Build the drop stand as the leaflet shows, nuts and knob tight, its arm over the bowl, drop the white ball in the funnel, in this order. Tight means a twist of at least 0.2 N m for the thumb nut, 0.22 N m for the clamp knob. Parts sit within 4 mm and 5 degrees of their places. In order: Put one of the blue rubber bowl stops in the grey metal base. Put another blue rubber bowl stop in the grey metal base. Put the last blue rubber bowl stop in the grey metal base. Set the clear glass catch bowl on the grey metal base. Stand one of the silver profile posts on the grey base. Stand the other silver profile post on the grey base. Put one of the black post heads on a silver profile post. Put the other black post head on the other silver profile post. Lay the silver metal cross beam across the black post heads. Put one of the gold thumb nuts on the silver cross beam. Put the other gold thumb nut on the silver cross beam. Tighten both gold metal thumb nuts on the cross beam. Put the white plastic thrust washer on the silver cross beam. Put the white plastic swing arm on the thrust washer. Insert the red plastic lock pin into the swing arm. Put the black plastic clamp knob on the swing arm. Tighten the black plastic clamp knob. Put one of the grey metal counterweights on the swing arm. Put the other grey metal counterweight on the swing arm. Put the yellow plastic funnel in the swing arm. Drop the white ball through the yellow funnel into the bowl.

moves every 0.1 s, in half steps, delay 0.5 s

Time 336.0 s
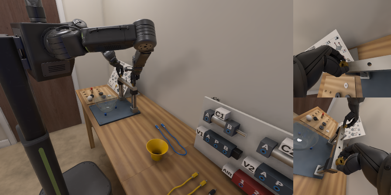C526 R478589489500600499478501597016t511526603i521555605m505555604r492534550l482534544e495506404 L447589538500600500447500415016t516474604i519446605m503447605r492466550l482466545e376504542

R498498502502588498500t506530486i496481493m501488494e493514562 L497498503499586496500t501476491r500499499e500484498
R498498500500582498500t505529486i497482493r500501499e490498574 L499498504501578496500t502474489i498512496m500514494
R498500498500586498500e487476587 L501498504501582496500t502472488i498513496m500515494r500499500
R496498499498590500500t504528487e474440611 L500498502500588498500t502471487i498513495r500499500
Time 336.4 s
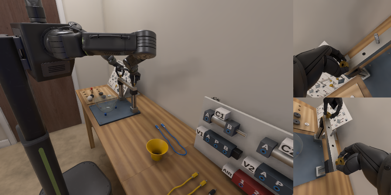C526 R478589489499600498529502596015t512526604i521555605m503553604r492535548l482535543e496516402 L447589538498600500411499454016t513475604i520447605m505445605r492466548l482466543e364507547

R496498501496598499500e457402632 L498498502498598500500m499515493
R498498500496614499500m500488495e433386649 L498498502496614499500t502472488
R503498497496630499500e414396649 L498498500496630499500i497512496
R505498495497642497500e407422633 L498498498496640499500
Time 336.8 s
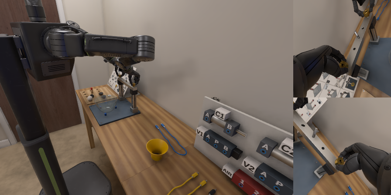C526 R478589490499600501574500567016t513526604i520555605m505553604r492536547l482535543e495520410 L447589538499600500400499506017t512475604i520447605m505445605r492465547l482465542e361506548

R503496497497636497500e415450608 L501498496496634499500e617534454
R500496498498598498500 L501498494496596499500t503474489m499515494
hold
L499496494500520502500
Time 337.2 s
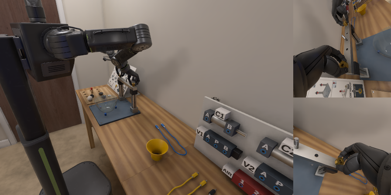C526 R478589490498600501598501520016t513526604i521555605m505553604r492536547l482535543e490507429 L447589539499600502417498556016t512475604i521448605m506445605r492464547l482465542e360519548

Lt503475490
Lm500514494
L498498498500500500500t502475490i498512496
hold
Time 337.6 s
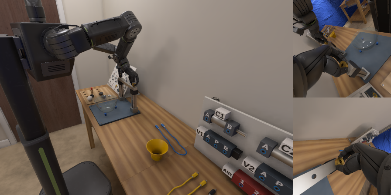C526 R478589490500600501589501455016t513525604i521555605m505553604r492536547l482535543e477497447 L447589539501600501469499595016t512474604i520447605m505444605r492464547l482465542e375526543

Rt505527488i496483494m500489495
R499496496 Lt501476490i498511496m500513494
R499496494
R499496494500502500500
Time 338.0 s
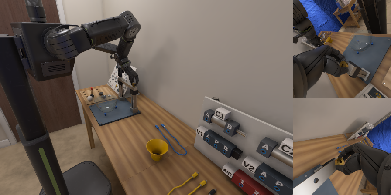C526 R478589490500600500582500442016t513525604i521555605m505553604r492536547l482535543e476497448 L447589539500600500483500599016t513475604i520447605m505445605r492464547l482465542e378526542

hold
hold
R500496498500498500500t503527489 L497498497500498500500
R500496498500488500500t501514496i499492498m500495498e496492501 L497498497500488500500t501488497i499506499m500506498
R500496498500472500500t500499500i500501500m500501500 L497498497500472500500t500501500i500499500m500501500
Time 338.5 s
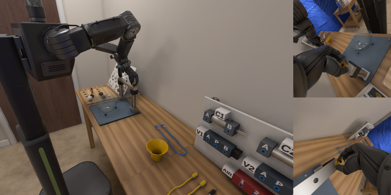C526 R478589489500600500582500443016t514525604i519555605m505553604r492536547l482535543e476497448 L447589539500600500483500599016t513475604i520447605m505445605r492464547l482465542e378526542

R498496498500438500500 L497498497502438500500m500499500e445488525
R498498498500404500500t499499500i500502500m500502500 L498500498502406500500t500501500i500498500m500499500
R498498498500380500500t499499500i500502500m500503500e534482446 L498500498500380500500t501501500i500498500m500498500e411464534
R497498497500372500500t499498500i500503500m500504500e548494429 L499498496498370498500t501503500i500496500m500498500
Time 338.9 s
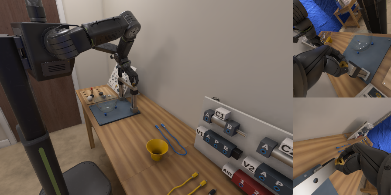C526 R478589489500600500582500442016t514525604i519555605m505553604r492536547l482535543e476497448 L447589539500600500483500599016t513475604i520447605m505445605r492464547l482465542e378526542

R497498497500378500500t499493499i500507499m500508500r500500501l500499503e565518408 L499496496498378498500t501508499i500491499m500493499r500502502l500501501
R497500495502390500500t499494500i500505500r500498505e567540398 L501496494499388496500t500506500i499492499m500493499r500502505l500502504
R499500496502404500500i501502500m500504501r500499504l501498503e568552388 L501496494499402496500i500495500m500497500r500500504l500501503
R501500496502422500500i501499500r500498504l501499504e552552403 L501496494499420496500i500499500m500501500r500500503l500501505e554376469
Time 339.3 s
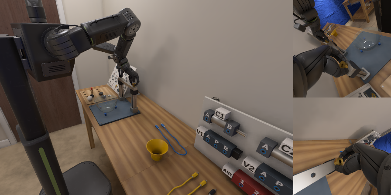C526 R479589489500600500594500467021t515522604i519558606m505554605r492536547l482535543e476493446 L447589539499600501457499590021t512477604i520446605m505442606r492464547l482465542e370524545

R503500497502436500500r500498503e538544418 L497496495498438498500i500501500r500500502e557400465
R500498498502446500500l500500503e527538432 L495496495498448500500l501501503e526458483
R498498498502450500500r500500502e522534439 L495498495498452500500r500500502l501500502
R498498500502452500500e519532443 L497500497498452500500e465554521
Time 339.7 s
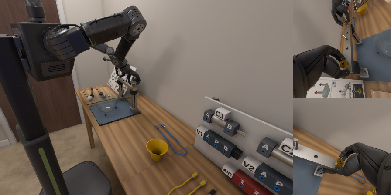C526 R478589489500600499594501535033t514517604i519564605m505562605r492535548l482534545e485494433 L447589539499600501409498541034t513483604i520438605m505436605r492466549l482466544e360514549

R498500500502436500500e517538434 L498498502500434498500r500500502l500500501
R500500500500410500500r500501501e514544427 L498498502500408498500
R500500498500396500500e511534431 L500496502502392498500
R501498496502396502500e505514458 L502496500502394498500
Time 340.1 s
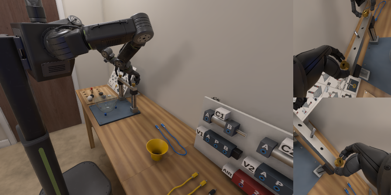C526 R478589489500600499572501569034t513516604i520563605m505563606r492533553l482533549e492501419 L447589538500600500400500503035t513484604i520437605m505437605r492466553l482467549e367497544

R501498496503404503500 L502496498502404498500
R500498500503412503500e495472511 L498498498502412500500e561512483
R501496504504420501500e500508508 L496500499500418500500
R501494506504426501500e504552493 L496500499500422500500e568494472
